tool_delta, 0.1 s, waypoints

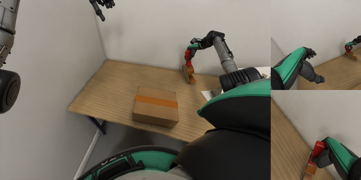R 414 388 650, 1 100 0, -11 0 99, 16, tips 15 30 124, 21 60 126, 4 61 125, -13 60 121, -27 55 109. L -115 78 494, 48 86 14, -26 29 -92, 85, tips 15 3 124, 21 -97 125, 4 -97 125, -12 -97 122, -27 -96 106. Base. Camera 1401, 1 77 64, 100 -1 0

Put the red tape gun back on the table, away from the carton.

R540504540500500499486t503542478i498472487m501485493r501496499l500501500 L500500500500500500499i500500500m500500500r500501500l500498499 B500500500
